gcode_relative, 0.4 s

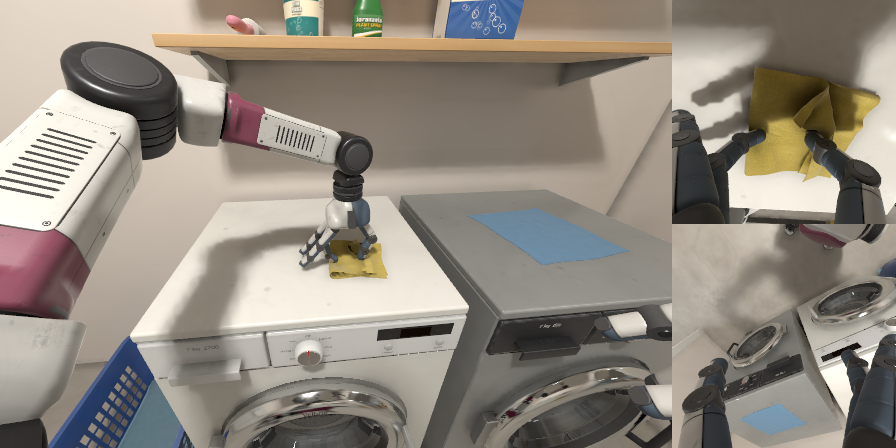R 519 -121 1050, 16 6 -99, -34 94 0, 126, tips 0 -76 145, 23 102 130, 0 74 146, -23 102 130. L 676 338 869, 1 -1 -100, 73 -68 1, 44, tips 0 33 144, 23 -99 132, 0 -28 146, -23 -100 132. Camera 287 57 1212, 68 55 -48, 63 -78 0

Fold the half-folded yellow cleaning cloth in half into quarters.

T2 G91 G1 X3.6 Y-3.3 Z0.4 A0.0 B0.0 C0.0 S76.1
T2 M100 (thumb) 0.0 7.2 -0.7
T2 M100 (middle) 0.0 -10.0 -1.1
